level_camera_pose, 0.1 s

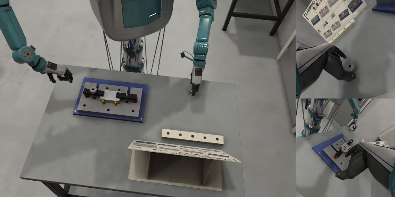R -366 998 736, 0 100 0, 100 0 5, 41, tips 15 8 124, 15 85 125, 6 43 74. L 284 1143 813, 0 100 0, 0 0 100, 42, tips 16 -8 124, 15 -86 126, 6 -44 74. Base. Camera 1180, 3 84 54, 100 -4 0
R408749434500600500600500505041t500500500i500500500m500500500 L571786453500600500500500600042t500500500i500500500m500500500 B500500500

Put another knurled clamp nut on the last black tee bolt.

L571788453500600500500500600038t500496500i500504500m500500501
